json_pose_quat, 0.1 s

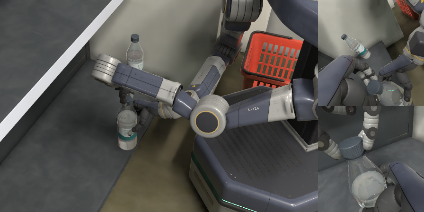R 438 -233 122, 76 9 -64, 14 -99 2, 54, tips 14 13 124, 21 80 125, 4 84 125, -13 82 122, -28 79 109. L 434 -235 242, 0 0 -100, 62 78 0, 22, tips 15 -27 124, 25 -64 126, 6 -62 125, -10 -41 58, -21 -41 53. Camera 776 730 1224, -30 -64 -70, -92 39 4
{"right": {"position": [0.438, -0.233, 0.122], "rotation": [0.019, -0.903, -0.069, -0.423], "gripper": 0.054, "thumb": [0.014, 0.013, 0.124], "index": [0.021, 0.080, 0.125], "middle": [0.004, 0.084, 0.125], "ring": [-0.013, 0.082, 0.122], "little": [-0.028, 0.079, 0.109]}, "left": {"position": [0.434, -0.235, 0.242], "rotation": [0.001, -0.331, -0.944, 0.002], "gripper": 0.022, "thumb": [0.015, -0.027, 0.124], "index": [0.025, -0.064, 0.126], "middle": [0.006, -0.062, 0.125], "ring": [-0.010, -0.041, 0.058], "little": [-0.021, -0.041, 0.053]}}

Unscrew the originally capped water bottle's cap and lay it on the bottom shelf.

{"right": {"position": [0.438, -0.233, 0.123], "rotation": [0.018, -0.903, -0.070, -0.423], "gripper": 0.039, "thumb": [0.016, 0.051, 0.113], "index": [0.021, 0.059, 0.121], "middle": [0.004, 0.071, 0.122], "ring": [-0.012, 0.076, 0.121]}, "left": {"position": [0.434, -0.234, 0.242], "rotation": [0.002, -0.327, -0.945, 0.001], "gripper": 0.007, "thumb": [0.017, -0.054, 0.115], "index": [0.022, -0.047, 0.120], "middle": [0.006, -0.052, 0.121], "ring": [-0.010, -0.041, 0.056], "little": [-0.021, -0.042, 0.051]}}
